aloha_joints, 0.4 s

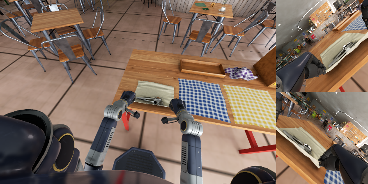R joints 27 -17 -28 115 5 -44 -16, 447 -134 64, 34 6 -94, 92 16 34, 0, tips 13 45 125, 20 52 126, 1 52 127, -13 47 122, -27 49 109. L joints 17 -16 -24 115 -1 -43 -7, 446 119 63, 34 -6 -94, -93 16 -34, 0, tips 15 -44 125, 21 -54 127, 3 -52 126, -12 -45 120, -28 -49 109. Torso joints 590. Base. Head 12 54. Camera 103 15 661, 57 12 -81, 20 -98 0
[0.298, -0.277, -0.423, 2.002, -0.009, -0.755, -0.121, 0.00, 0.015, -0.044, 0.125, 0.021, -0.054, 0.127, 0.003, -0.052, 0.126, -0.012, -0.045, 0.120, -0.028, -0.049, 0.109, 0.463, -0.299, -0.488, 2.010, 0.092, -0.766, -0.274, 0.00, 0.013, 0.045, 0.125, 0.020, 0.052, 0.126, 0.001, 0.052, 0.127, -0.013, 0.047, 0.122, -0.027, 0.049, 0.109, 0.590, 0.000, 0.000, 0.000, 0.201, 0.949]

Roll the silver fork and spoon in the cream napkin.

[0.305, -0.051, -0.507, 1.975, -0.066, -1.087, 0.049, 0.00, 0.017, -0.062, 0.119, 0.020, -0.042, 0.123, 0.004, -0.047, 0.123, -0.012, -0.045, 0.120, -0.028, -0.049, 0.109, 0.479, -0.060, -0.602, 1.982, -0.008, -1.091, -0.035, 0.00, 0.019, 0.076, 0.110, 0.019, 0.032, 0.117, 0.005, 0.039, 0.121, -0.013, 0.047, 0.122, -0.027, 0.049, 0.109, 0.590, 0.000, 0.000, 0.000, 0.199, 0.949]
